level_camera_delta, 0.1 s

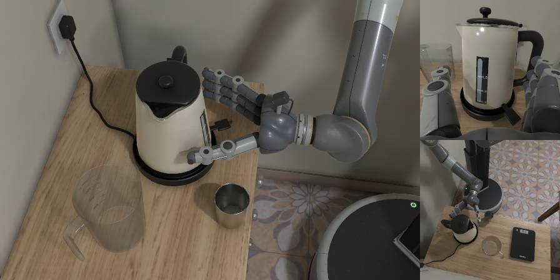R -10 762 587, -99 0 15, 15 0 99, 152, tips 0 -92 176, 30 90 178, 0 90 178, -30 90 178. Camera 886, 0 82 58, 100 0 0

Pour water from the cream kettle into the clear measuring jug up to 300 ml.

R475500503500500500500t500500500i500500500m500500500r500500500
